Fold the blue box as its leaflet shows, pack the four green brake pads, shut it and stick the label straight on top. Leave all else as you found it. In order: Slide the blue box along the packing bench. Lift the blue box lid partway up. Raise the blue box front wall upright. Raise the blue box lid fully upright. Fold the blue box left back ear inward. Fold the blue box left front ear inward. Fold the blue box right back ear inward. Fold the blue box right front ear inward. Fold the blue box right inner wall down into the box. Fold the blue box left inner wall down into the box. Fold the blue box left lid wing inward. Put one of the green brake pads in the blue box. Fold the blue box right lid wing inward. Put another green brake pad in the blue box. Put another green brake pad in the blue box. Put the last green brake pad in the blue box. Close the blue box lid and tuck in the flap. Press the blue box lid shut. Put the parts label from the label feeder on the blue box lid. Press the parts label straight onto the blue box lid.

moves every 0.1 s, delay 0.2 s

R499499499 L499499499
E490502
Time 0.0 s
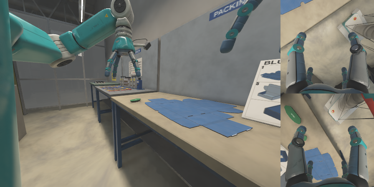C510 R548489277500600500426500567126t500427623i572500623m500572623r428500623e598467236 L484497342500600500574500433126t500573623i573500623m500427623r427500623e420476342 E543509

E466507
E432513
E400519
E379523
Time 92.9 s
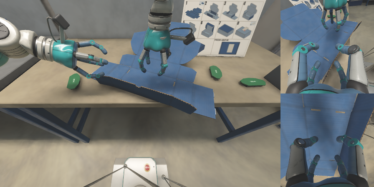C551 R512552324501600501411501455065t500460623i540500623m500539623r461500624e578484297 L466547322585545528551445434059t500536623i537500623m500464623r464500623e389529242 E500550

R490497485500502500500 L489502511487494492500
R489497485500502500500 L489502512488494492500
R489497486500502500500 L489502512488493492500
R489497486500502500500 L489502511488493492500
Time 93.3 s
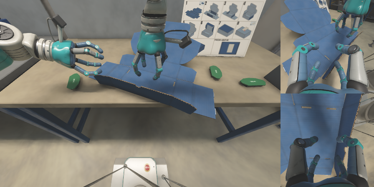C551 R507552318501600501410501457065t500460623i540500623m500539623r461500624e576485297 L461548327587540528549427452059t500536623i537500623m500464623r463500623e391529244 E500550

R490497485500502500500e493498501 L489502511488493492500
R491497486500502500500 L489502511488494492500
R491498487 L489501512488494492500
R492502490500501500500 L489501512488493492500
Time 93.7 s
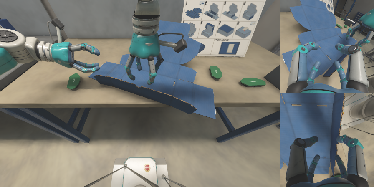C551 R503551311501600501408501460065t500460623i540500623m500539623r461500624e573485297 L456550333589534531542414471059t500536623i537500623m500464623r463500623e392529246 E500550

R496509495 L490502511488493492500
R500514498 L490502511487494492500
R500516499 L489502512487494492500
R500516499 L489502512488493493500
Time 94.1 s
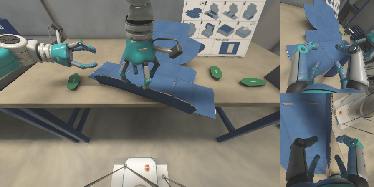C551 R500553308501600501408501462065t500460623i540500623m500539623r461500624e570486297 L451551338590528534532406492059t500536623i537500623m500464623r463500623e394529249 E500550

R500516500 L489502511488493493500
R500516500 L489501512488493492500
R500516499 L489501512488493492500
R500511499 L492501509491495494500
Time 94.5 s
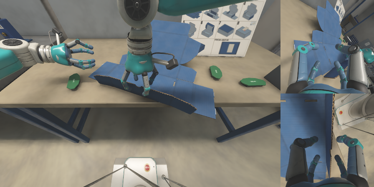C551 R500561308501600501408501462065t500460623i540500623m500539623r461500624e569491295 L446553344589524538521403513059t500536623i537500623m500464623r463500623e395528252 E500550

R500504499 L496500504496498497500
hold
hold
hold
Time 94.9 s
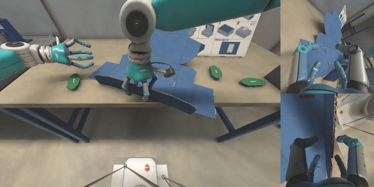C551 R500566307501600501408501462065t500460623i540500623m500539623r461500624e568494294 L443554348589521541510404527059t500536623i537500623m500464623r463500623e397527255 E500550

hold
hold
L500498498
hold
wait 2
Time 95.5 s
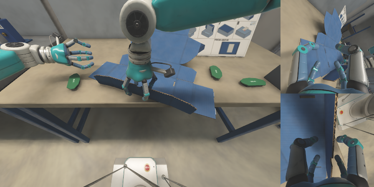C551 R500566308501600501408501462065t500460623i540500623m500539623r461500624e568494294 L443554348589521541510404527059t500536623i537500623m500464623r463500623e396527255 E500550

Rt500505500i495500500m500495500r506500500
hold
Rt500505500i495500500m500495500r506500500
Rt500505500i495500500m500495500r506500500
Rt500505500i495500500m500495500r506500500
Rt500505500i495500500m500495500r506500500
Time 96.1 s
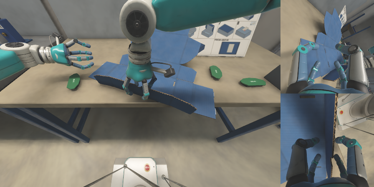C551 R500566308501600501408501462056t500465623i535500623m500535623r466500624e568494294 L442554347589521541510404527059t500536623i537500623m500464623r463500623e396527255 E500550

Rt500505500i495500500m500495500r506500500
Rt500505500i495500500m500495500r506500500
Rt500505500i495500500m500495500r506500500
Rt500505500i495500500m500495500r506500500
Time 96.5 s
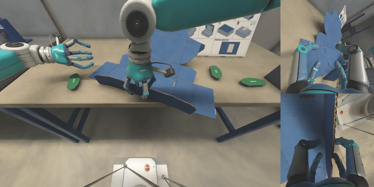C551 R500566308501600501408501462044t500472623i530500623m500529623r473500624e568494294 L442554348589521541510404527059t500536623i537500623m500464623r463500623e396527255 E500550

Rt500505500i495500500m500495500r506500500
Rt500505500i495500500m500495500r506500499
Rt500505500i495500500m500495500r506500499
Rt500505500i495500500m500495500r506500500
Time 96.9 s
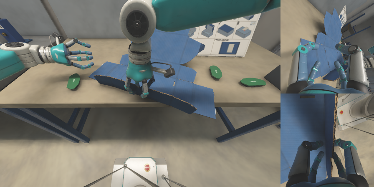C551 R500566308501600501408501462032t500478623i524500623m500523623r480500624e568494294 L442554348589521541510404527059t500536623i537500623m500464623r463500623e396527255 E500550

Rt500505500i494500500m500495500r505500500
Rt500505500i494500500m500495500r505500500
Rt500505500i494500500m500495500r506500500
Rt500505500i494500500m500494500r506500500
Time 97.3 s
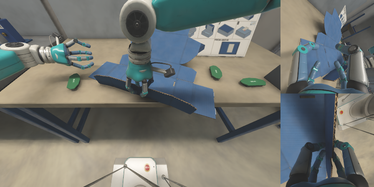C551 R500566308501600501408501462020t500484623i518500623m500518623r486500624e568494294 L442554348589521541510404527059t500536623i537500623m500464623r463500623e396527255 E500550

Rt500505500i494500500m500494500r506500500
Rt500506499i494500499m500494499r506500499
Rt500506500i499500499m500499499r501500499
Rt500502499i496500498m500496498r505500498
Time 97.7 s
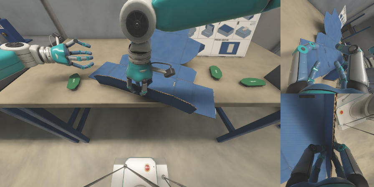C551 R500566308501600501408501462009t500490624i512500624m500512624r492500624e568494294 L442554348589521541510404527059t500536623i537500623m500464623r463500623e396527255 E500550

Rt500510493i482500490m500482490r519500489
Rt500519485i469500478m500469478r531500477
Rt500525480i464500469m500464469r536500466
Rt500523482i466500470m500466471r536500466
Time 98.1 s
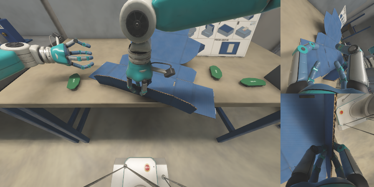C551 R500566308501600501408501462005t500493623i511500624m500511623r493500624e568494294 L442554348589521541510404527059t500536623i537500623m500464623r463500623e396527255 E500550

Ri467500471
Rm500468472
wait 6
R502499494500497500500
R505498489499494500500
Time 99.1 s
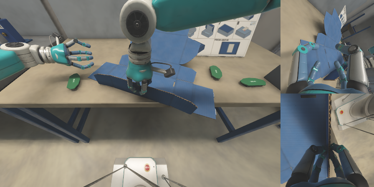C551 R500566308501600501408501462001t500494622i508500623m500508623r494500624e568494294 L442554348589521541510404527059t500536623i537500623m500464623r463500623e396527255 E500550

R506498488499493500500
R506498488500493500500
R505499488500493500500
R505499488500493500500
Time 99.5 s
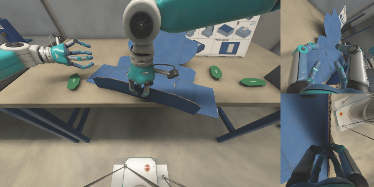C551 R502566304500600500410501455001t500494622i508500623m500508622r494500624e571494294 L442554348589521541510404527059t500536623i537500623m500464623r463500623e396527255 E500550

R505498488500493500500i468500472m499468472r536500465
R505498489499493499500
R505499489499493499500
R505498489500493500500
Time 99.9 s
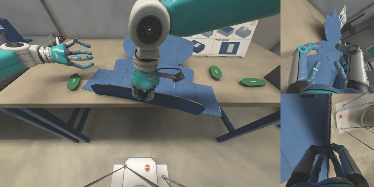C551 R504566299500600501416501446001t500494622i508500623m500508622r494500624e574493294 L442554348589521541510404527059t500536623i537500623m500464623r463500623e396527255 E500550

R504498489500493500500
R504498489500493500500
R505498490500493500500m499468473
R505499490500493500500
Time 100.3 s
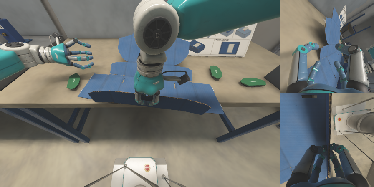C551 R506566295501600501422501438001t500494622i508500623m500508622r494500624e575493294 L442554348589521541510404527059t500536623i537500623m500464623r463500623e396527255 E500550

R504499489499493500500
R503498489499494500500
R502498493500496500500
Rm499468473r537499464
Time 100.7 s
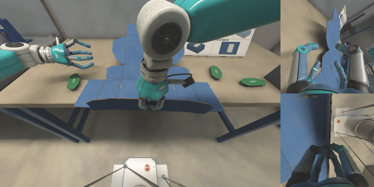C551 R508566291500600501429501430001t500494622i508500623m500508622r494500624e578493294 L442554348589521541510404527059t500536623i537500623m500464623r463500623e396527255 E500550

Rm499468473
Ri468499473m499468473r537499464
Rm499468473
Rm498468473
Rt499518488i474499481m499475481r530499475
Rt500506496i490500495m499490495r512500493
Rt500499500i501500500m500501500r499500500
Rt500498500i502500500m500502500r498500500
Rt500497499i503500499m500503499r497500499
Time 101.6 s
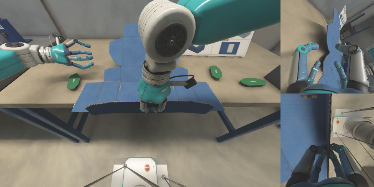C551 R509566289500600501431501427003t500493623i509500623m500509623r493500624e578493294 L442554348589521541510404527059t500536623i537500623m500464623r463500623e396527255 E500550

Rt500497499i503500499m500503499r496500499
Rt500487500i512500500m500512500r485500499
Rt500479501i523500499m500522500r476500499
Rt500476501i526500500m500526501r474500500
Rt500474500i526500500m500527500r474500500
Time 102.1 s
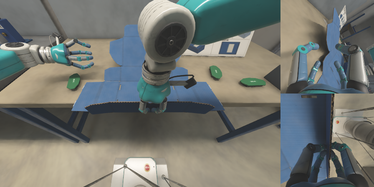C551 R509566289500600501431501427015t500486622i515500623m500515622r487500623e578493294 L442554348589521541510404527059t500536623i537500623m500464623r463500623e396527255 E500550

Rt500474500i526500500m500527500r474500500
Rt500476500i527500500m500527500r473500500
Rt500474500i527500500m500524500r472500500
Rm500518500
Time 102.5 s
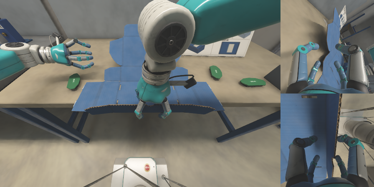C551 R509566289500600501431501427078t500454623i545500623m500546624r456500623e578493294 L442554348589521541510404527059t500536623i537500623m500464623r463500623e396527255 E500550

Rm500510499
Rt500497499
Ri501500500
Rt500499500
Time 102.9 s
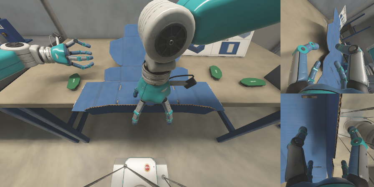C551 R509566289500600501431501427126t500428623i572500623m500572624r428500623e578493294 L442554348589521541510404527059t500536623i537500623m500464623r463500623e396527255 E500550

hold
hold
hold
R500481500 L503498501t500499500i498500500m500502500r502500500
R501465501 L505499504500499500500t500492498i488500497m500512497r512500497
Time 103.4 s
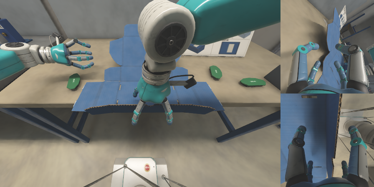C551 R509566289500600500431501427126t500427623i573500623m500572623r427500623e578493294 L442554348589521541510404527059t500536623i537500623m500464623r463500623e396527255 E500550

R506465504 L505499505t500497500i497500500m500504500r503500500
R514474506e514480504 L505499504500499500500t500494499i491500498m500510498r510500498
R524485509 L506498504500499500500t500486496i480500493m500520493r520500493
R532494512 L506498504500499500500t500498500i496500500m500503500r504500500
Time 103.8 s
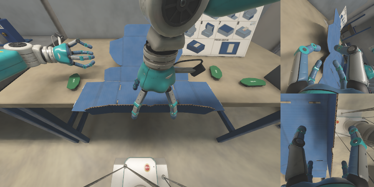C551 R510556290500600501431501427126t500427623i573500623m500572623r428500623e580487296 L444554349588521542510404527048t500532622i530500622m500470622r470500622e398527256 E500550

R536498513 L505499505500499500500t500505502i508500503m500491503r492500503
R537498514 L505500504500499500500r487500504
R536497514 L505499504500499500500
R537497514 L505499504500499500500
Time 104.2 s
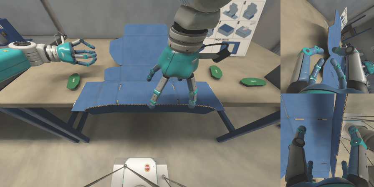C551 R523552296500600501431501427126t500427623i573500623m500572623r428500623e593481295 L446554351588521543509404527038t500528622i524500621m500476622r476500621e399526258 E500550

R537498514500501499500 L505499504500499500500
R537498514 L505499504500499500500
R536501513 L505499504500499500500
R536506512500500499500 L505499504500499500500
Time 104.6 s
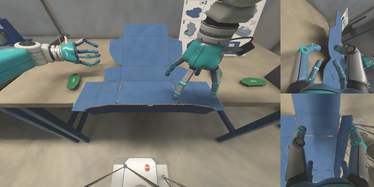C551 R539552302501600500431501428126t500427623i573500623m500572623r428500623e607477290 L449554354587521544509404528049t500531623i531500623m500469623r469500623e401526259 E500550

R535511511500500498500 L505499504500499500500
R535513510500500497500 L505499504500499500500
R534513510500500497500 L505499505500499500500
R534513510501500497500e511498491 L505499505500499500500
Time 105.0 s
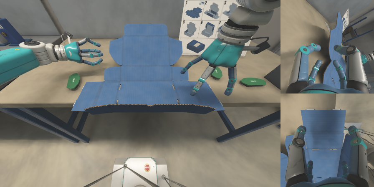C551 R555555308502600500431502428126t500427623i573500623m500572623r428500623e617476284 L451555356587521546508404528049t500531623i531500623m500469623r469500623e403526261 E500550

R534513511501500498500 L505499504500499500500
R532515510500500498500 L505499504500499500500
R522523506 L505499505500499500500
R510528503 L505499504500499500500
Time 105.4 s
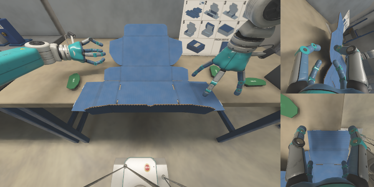C551 R570561314506600501431505428126t500427623i573500623m500572623r428500623e622476279 L453555358586521547508404528049t500531623i531500623m500469623r469500623e405525263 E500550

R503518501 L503499502
hold
R500498499
hold
